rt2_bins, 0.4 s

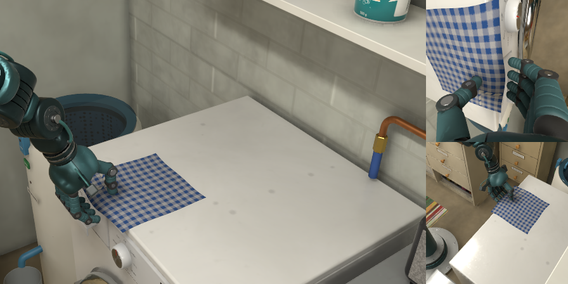R 598 -146 859, 29 -29 -91, -64 65 -41, 42, tips 0 -36 145, 35 25 147, 12 25 147, -12 25 147, -35 25 147. Camera -293 -481 1612, 83 10 -54, 15 -99 5

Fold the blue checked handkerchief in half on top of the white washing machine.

0 139 117 125 123 123 128 205 128 132 127 128 126 128 128 126 128 128 126 128 128 126 128
